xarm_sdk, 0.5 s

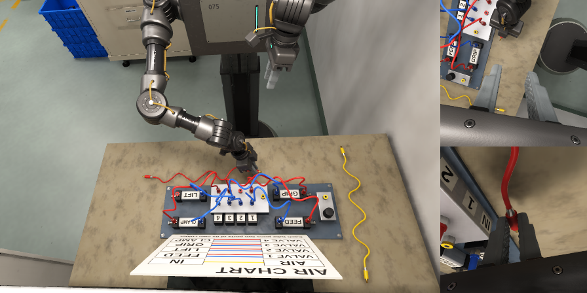R 506 67 62, 14 40 -91, -99 7 -13, 12. L 423 108 495, 11 -20 -97, -99 -12 -9, 30. Base. Camera 948 51 1048, -49 -12 -87, -5 99 -11
right.set_servo_cartesian([505.5, 67.3, 61.7, -172.0, 23.8, -90.5])
right.set_gripper_position(95)
left.set_servo_cartesian([422.6, 107.8, 494.7, -174.7, -12.4, -84.5])
left.set_gripper_position(231)
base.move(0.0, 0.0, 0.0)

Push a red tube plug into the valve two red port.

right.set_servo_cartesian([504.6, 68.4, 73.5, -172.2, 23.8, -90.6])
right.set_gripper_position(2)
left.set_servo_cartesian([422.4, 107.7, 495.0, -174.7, -12.4, -84.5])
base.move(-0.1, 0.0, 0.0)
